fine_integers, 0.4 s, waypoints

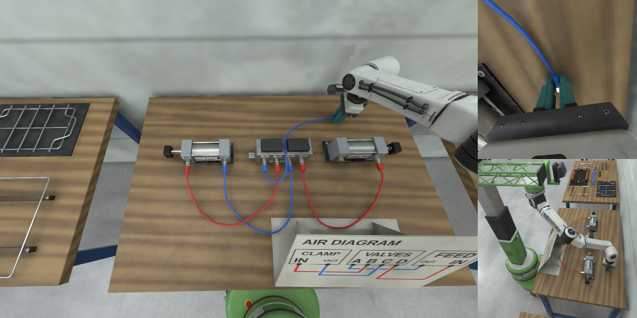R 913 -211 873, 0 0 -100, 99 -15 0, 14. Base. Head 0 69. Camera 498 195 1475, 36 0 -93, 0 -100 0
91344,-21132,87300,23776,20509,-40,1355,0,0,0,0,12013

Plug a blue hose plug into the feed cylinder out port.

87732,-17753,101268,21442,22918,-18,0,0,0,1,1,12011
